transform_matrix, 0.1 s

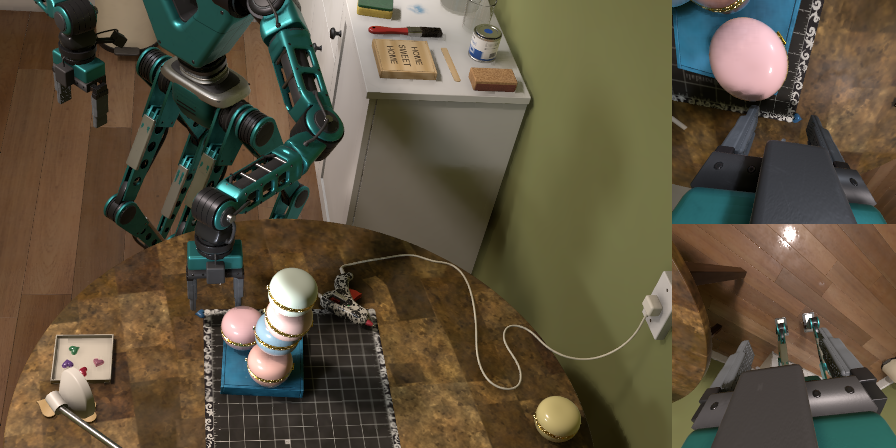R 407 50 188, 0 0 -100, 0 -100 0, 94. L 501 509 58, 5 11 -99, 71 -70 -5, 70. Camera 1373 1267 1368, -62 -38 -68, -62 78 13
right matrix: 1.000 -0.001 0.000 0.407 -0.001 -1.000 0.000 0.050 0.000 0.000 -1.000 0.188; gripper: 0.094
left matrix: 0.702 0.711 0.046 0.501 0.703 -0.702 0.113 0.509 0.113 -0.047 -0.992 0.058; gripper: 0.070

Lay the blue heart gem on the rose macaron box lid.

right matrix: 1.000 -0.001 0.000 0.407 -0.001 -1.000 0.001 0.050 0.000 -0.001 -1.000 0.188
left matrix: 0.707 0.706 -0.029 0.507 0.706 -0.705 0.070 0.490 0.029 -0.070 -0.997 0.048; gripper: 0.036
